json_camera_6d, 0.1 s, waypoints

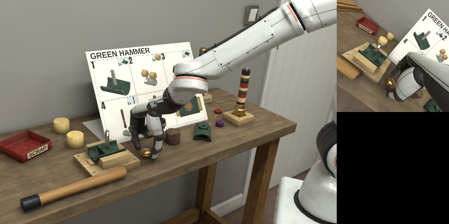R -68 110 1059, -7 91 41, -68 -34 65, 30, tips 21 31 176, 22 102 178, 9 62 105, -14 57 94, -30 55 85. Base. Camera 561, 7 -91 -41
{"arm": {"position": [-0.068, 0.110, 1.059], "rotation": [-0.731, 0.227, -0.644, -0.679, -0.343, 0.649], "gripper": 0.030, "thumb": [0.021, 0.031, 0.176], "index": [0.022, 0.102, 0.178], "middle": [0.009, 0.062, 0.105], "ring": [-0.014, 0.057, 0.094], "little": [-0.030, 0.055, 0.085]}, "base": [0.000, 0.000, 0.000]}

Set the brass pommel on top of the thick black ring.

{"arm": {"position": [-0.068, 0.114, 1.061], "rotation": [-0.731, 0.230, -0.643, -0.679, -0.345, 0.648], "gripper": 0.030, "thumb": [0.022, 0.031, 0.176], "index": [0.022, 0.102, 0.178], "middle": [0.009, 0.062, 0.105], "ring": [-0.014, 0.057, 0.094], "little": [-0.030, 0.055, 0.085]}, "base": [0.000, 0.000, 0.001]}
